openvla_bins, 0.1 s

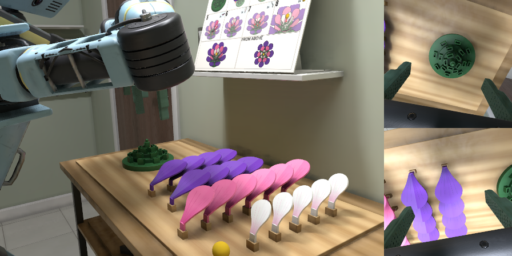R -99 -40 831, 10 96 25, -58 -15 80, 110. L -173 -109 1041, 4 98 21, -58 -14 80, 110. Base. Camera 351, -4 -98 -21

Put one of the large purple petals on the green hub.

128 128 128 128 128 128 255 128 128 128 128 128 128 255 134 133 125
